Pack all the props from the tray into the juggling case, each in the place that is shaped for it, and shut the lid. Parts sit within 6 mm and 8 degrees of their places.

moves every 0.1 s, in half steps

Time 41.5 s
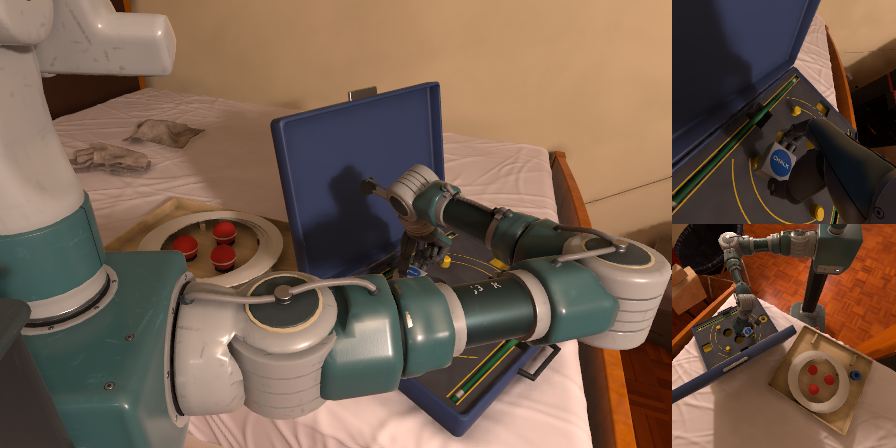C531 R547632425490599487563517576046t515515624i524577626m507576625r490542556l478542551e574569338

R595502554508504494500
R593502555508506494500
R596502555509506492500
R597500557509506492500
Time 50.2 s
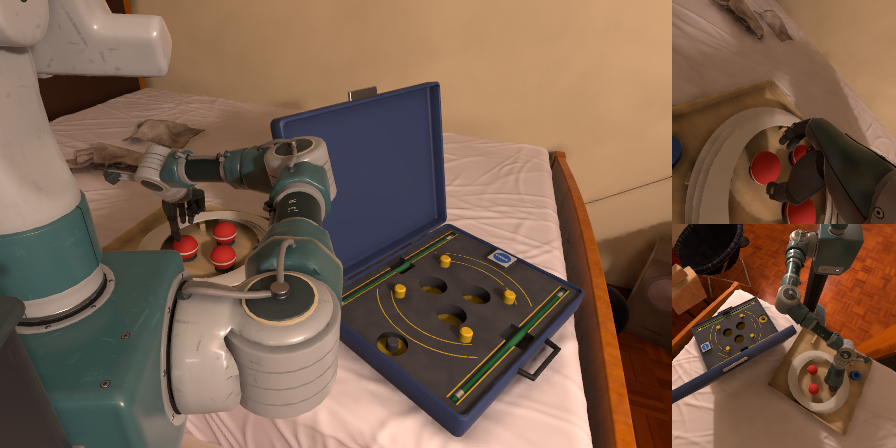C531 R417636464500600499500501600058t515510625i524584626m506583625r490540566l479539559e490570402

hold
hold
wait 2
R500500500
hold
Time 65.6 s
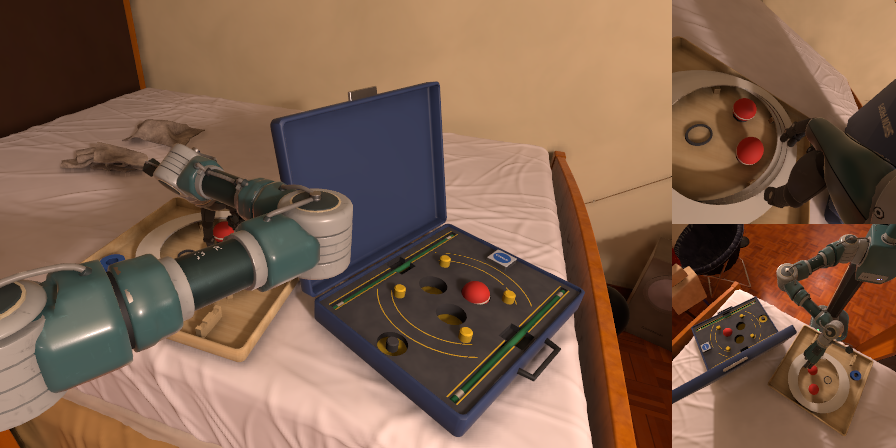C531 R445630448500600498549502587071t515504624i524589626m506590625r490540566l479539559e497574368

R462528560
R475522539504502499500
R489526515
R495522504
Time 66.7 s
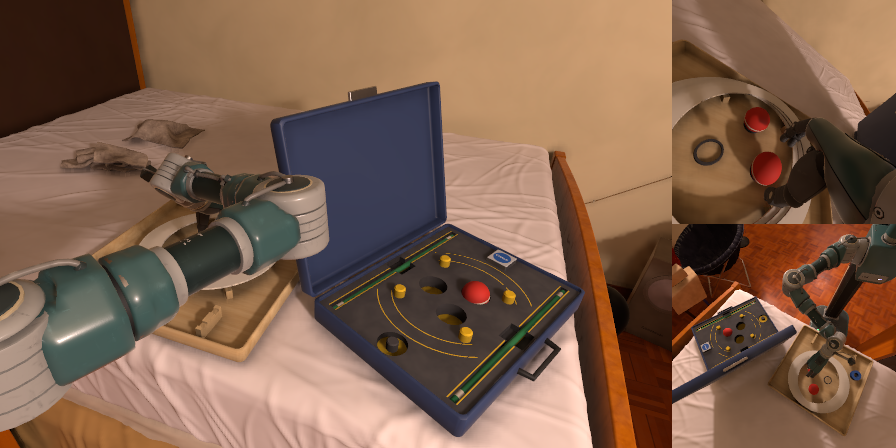C531 R441636456500600500550500587071t515504624i524589626m506590625r490540566l479539559e488573377

hold
R499498498
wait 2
R500518500
R500538500
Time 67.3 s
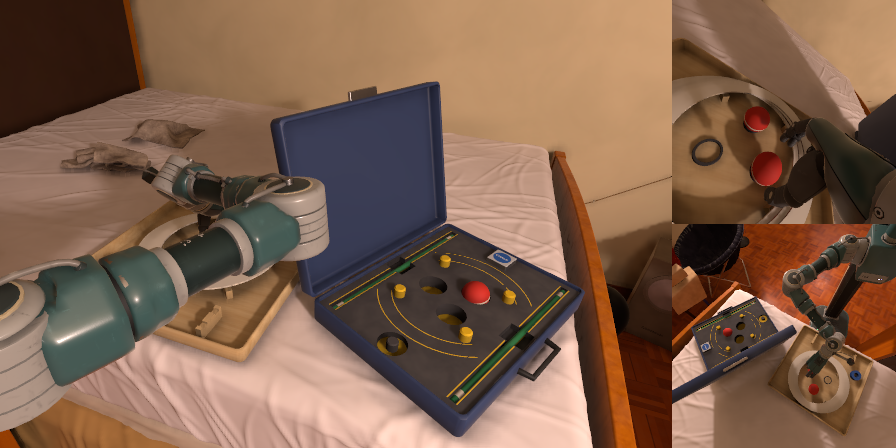C531 R441639456500600500550500587071t515504624i524589626m506590625r490540566l479539559e489574377

R499550498
R497548497
R497540497
R499528496
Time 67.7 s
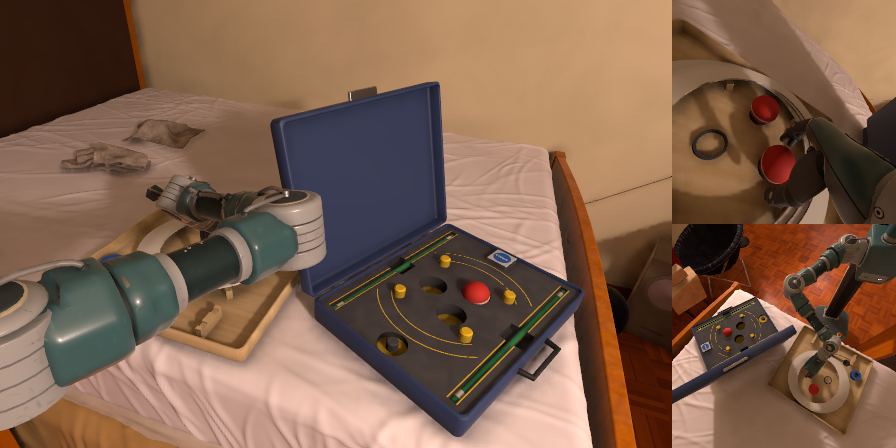C531 R441648456500600500550500587071t515504624i524589626m506590625r490540566l479539559e488579377

R499512498
hold
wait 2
Rt500506500i499496500m500495500
hold
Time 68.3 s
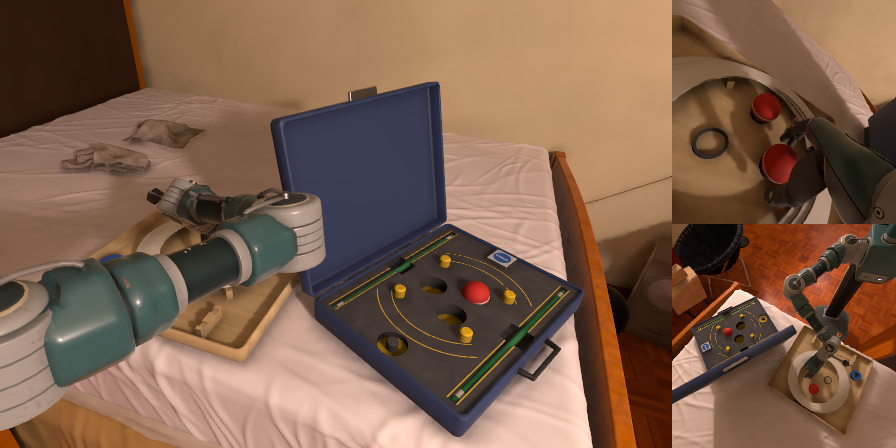C531 R441649456500600500550500587069t515505624i524589626m506589625r490540566l479539559e487580377

Rt500506500i500496500m500495500
Rt500505500i500496500m500495500
Rt500505500i500496500m500495500
Rt500504500i500496500m500495500
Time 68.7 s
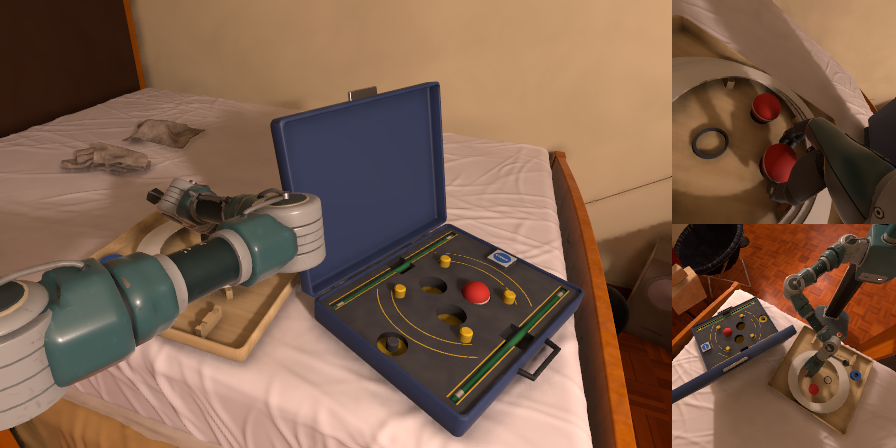C531 R441649456500600500550500587056t515512624i524583626m506582625r490540566l479539559e487580377

Rt500499500i500495500m500498500
Rt500501500i500500499m500499500
Rt500506500i500499500m500498500r500500499l500500499
Rt500509500i500499500m500497499r500500497l501500497
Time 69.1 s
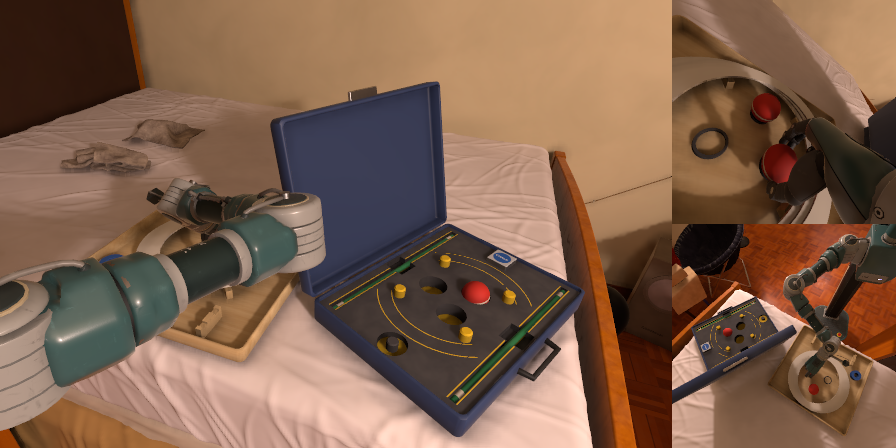C531 R442649456500600500550500587055t515512624i524582625m506581626r490540566l478539559e487580377

Ri500498500
Ri500496500m500495499r500500497l501501497
Rr500500497
Rl500500498
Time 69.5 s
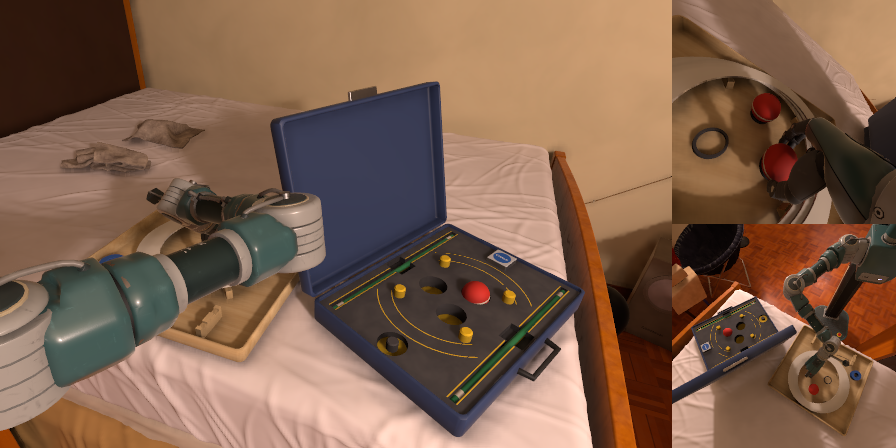C531 R441649456500600500550500587053t515513625i524581626m506581625r491540562l479540555e487580377

Rr500500497l500500498
R499490498e498488504
R497472497e500480503
R505454488t501508499r499501499l500501499
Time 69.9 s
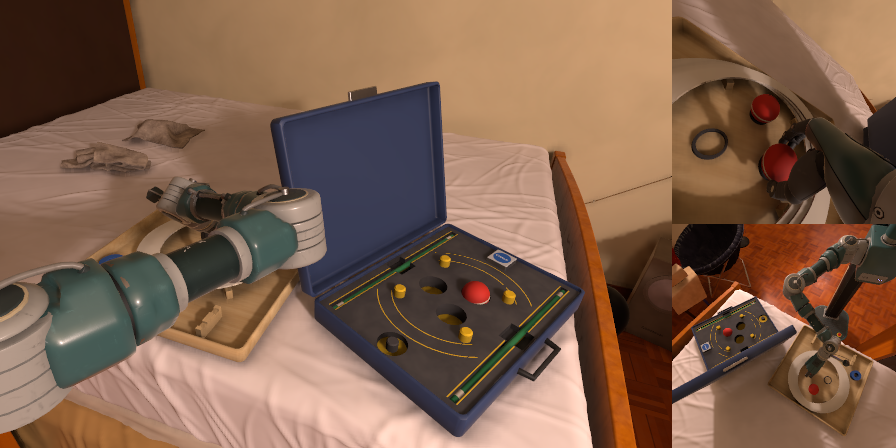C531 R441647456500600500550500587053t515513625i524581626m506581625r491540559l479540553e488578377

R519448466
R535452442
R547450422502500499500r500501499l500501499
R555454410
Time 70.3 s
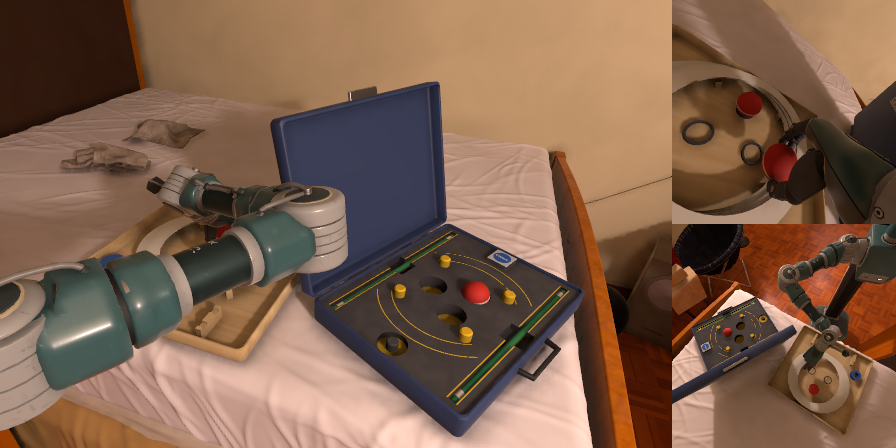C531 R448637446500600501550499587053t516513624i524581626m506581625r490541558l478541553e497573368

R558460407
R558468407e561484407
R557468406499498498500e556486401
R561470405e551492390
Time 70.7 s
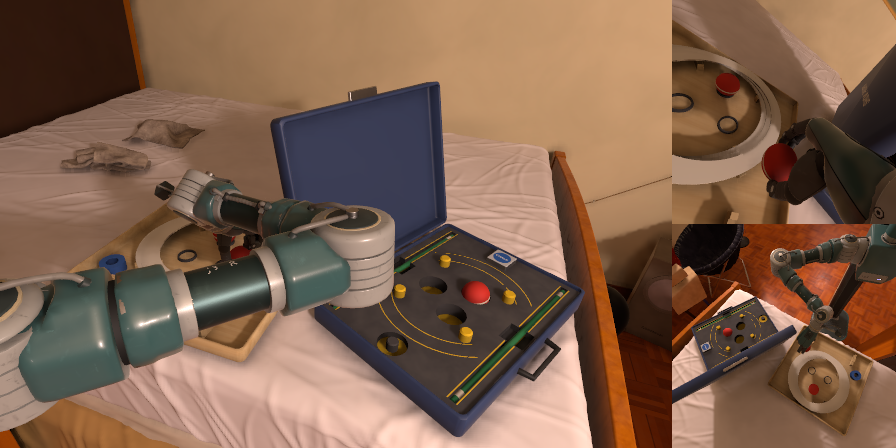C531 R460630427501600502549498587053t516513624i524581626m506581625r490542557l478542552e509570349

R567472405e545498379
R576478413
R586484425
R597490445
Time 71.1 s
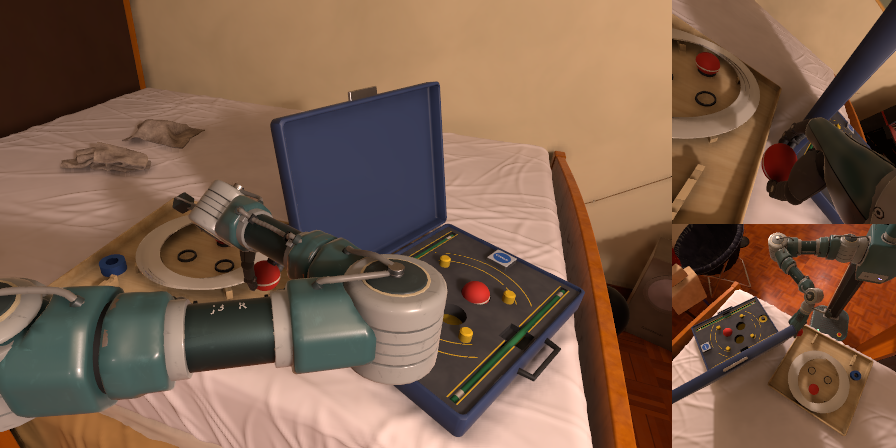C531 R475626410501600502549498587053t516513624i524581626m506581625r490542557l478542552e517570323

R605496464497500500500
R612500487
R612502506498498501500e499506449
R610504523e499506474
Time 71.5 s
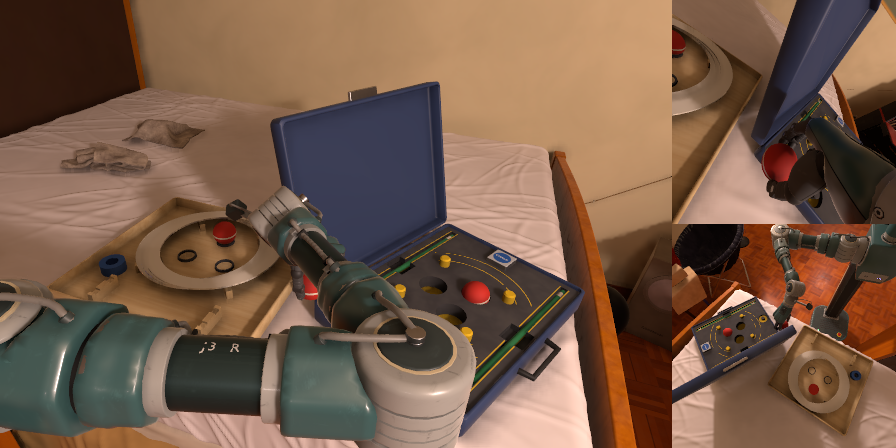C531 R498626406500600500548500588053t516513624i524581626m506581625r490542557l478542552e517571307

R608506532e500504497
R607506541
R606508542
R604506546500498500500
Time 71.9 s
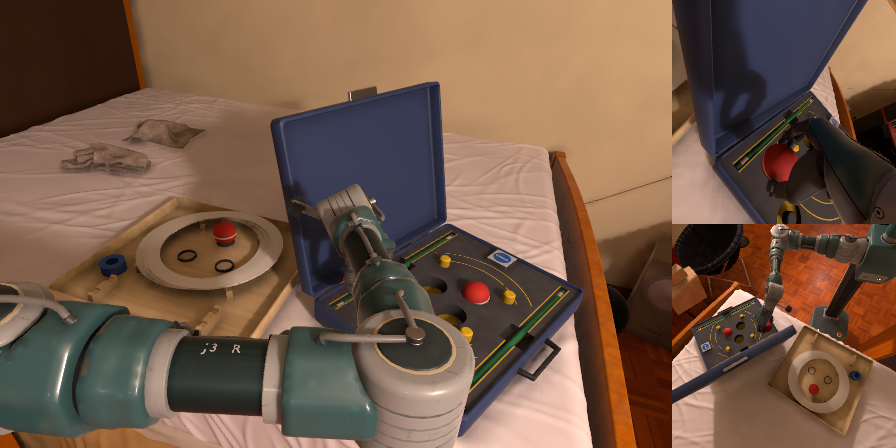C531 R520628413500600500548501588053t516513624i524581626m506581625r490542557l478542552e517571309

R604506549
R603504552
R603502552500500497500e497496565
R599502550502498496500
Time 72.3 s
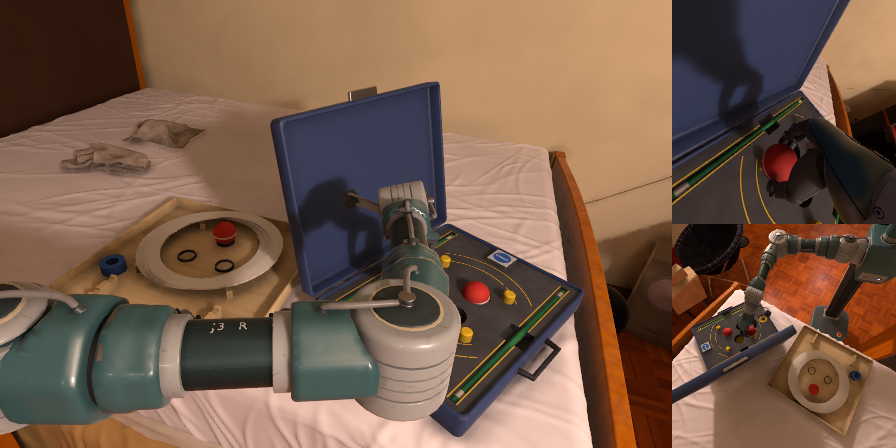C531 R542629423499600499547501588053t516513624i524581626m506581625r490542557l478542552e517571321

R591504549
R574512542
R554512533502500499500
R529516520
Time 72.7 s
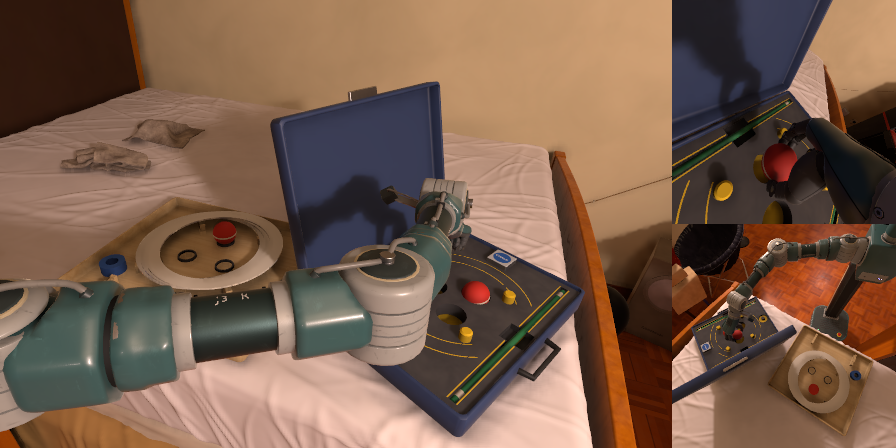C531 R558631432500600499546501589053t516513624i524581626m506581625r490542557l478542552e514572335

R511518507
R500516500e497496515
R496508498
hold
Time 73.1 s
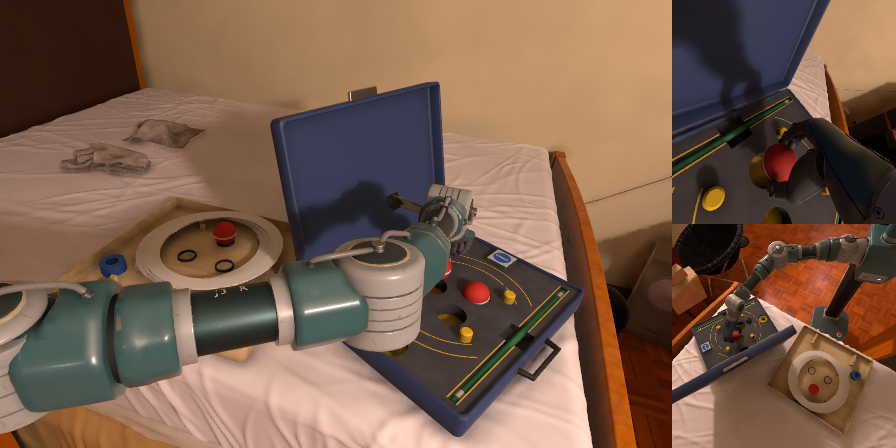C531 R560635434500600500546500589053t516513624i524581626m506581625r490542557l478542552e514572338

hold
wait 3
R495496497
hold
hold
